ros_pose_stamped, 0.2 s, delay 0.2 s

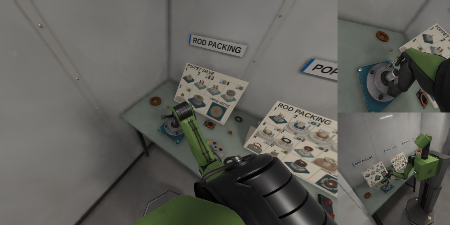R 477 -248 102, 0 0 -100, 92 -39 0, 35, tips 14 13 112, 15 81 113, 6 44 70, -10 41 62. Base. Head -26 49. Camera 120 -35 641, 59 -29 -75, -44 -90 0
pose: {position: {x: 0.4765, y: -0.2475, z: 0.1017}, orientation: {x: 0.834, y: 0.552, z: 0.000, w: 0.001}}
gripper: {position: 0.0347}
thumb: {thumb_x: 0.0144, thumb_y: 0.0128, thumb_z: 0.1118}
index: {index_x: 0.0153, index_y: 0.0813, index_z: 0.1125}
middle: {middle_x: 0.0061, middle_y: 0.0436, middle_z: 0.0700}
ring: {ring_x: -0.0101, ring_y: 0.0409, ring_z: 0.0620}
base: {forward: 0.0000, left: 0.0000, turn_left: 0.000}
head: {pan: -0.451, tilt: 0.849}

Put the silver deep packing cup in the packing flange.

pose: {position: {x: 0.4466, y: -0.2340, z: 0.1403}, orientation: {x: 0.826, y: 0.563, z: 0.005, w: 0.009}}
gripper: {position: 0.0354}
thumb: {thumb_x: 0.0149, thumb_y: 0.0119, thumb_z: 0.1118}
index: {index_x: 0.0152, index_y: 0.0814, index_z: 0.1124}
middle: {middle_x: 0.0060, middle_y: 0.0435, middle_z: 0.0738}
ring: {ring_x: -0.0101, ring_y: 0.0405, ring_z: 0.0657}
